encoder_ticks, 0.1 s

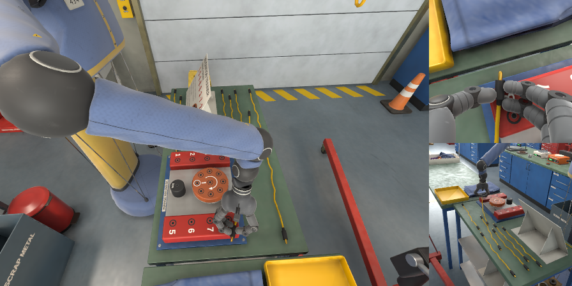R joints 85 42 -120 76 -72 -13 -47, 805 -545 71, -4 -39 -92, -99 10 0, 9, tips 0 -18 158, 15 14 160, -15 14 159. Torso joints 940. Base. Camera 793 -788 808, -13 65 -75, 98 18 -1
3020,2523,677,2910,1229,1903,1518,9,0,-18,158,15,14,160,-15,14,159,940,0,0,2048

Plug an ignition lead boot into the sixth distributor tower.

3028,2530,681,2924,1224,1899,1526,0,0,-1,147,15,0,152,-15,1,152,940,0,0,2048
